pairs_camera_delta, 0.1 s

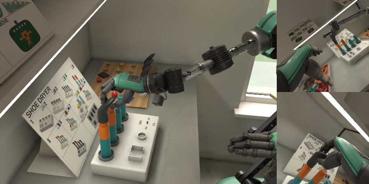R -93 32 898, -57 62 54, -79 -60 -15, 16, tips 16 30 124, 24 62 125, 6 60 125, -10 43 56, -22 42 51. L 266 159 670, -56 52 64, 71 70 6, 96, tips 15 12 123, 21 -106 124, 4 -106 125, -13 -107 122, -28 -104 102. Base. Camera 806, 1 -84 -54

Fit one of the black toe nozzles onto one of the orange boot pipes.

R: position x=+0 y=+4 z=+3 grip=-15 thumb thumb_x=+2 thumb_y=+22 thumb_z=-7 index index_x=-2 index_y=-11 index_z=-4 middle middle_x=+0 middle_y=-9 middle_z=-4 ring ring_x=+0 ring_y=+0 ring_z=+0 little little_x=+1 little_y=-1 little_z=+1 | L: position x=+0 y=+0 z=+0 | base forward=+0 left=+0 turn_left=+0.0
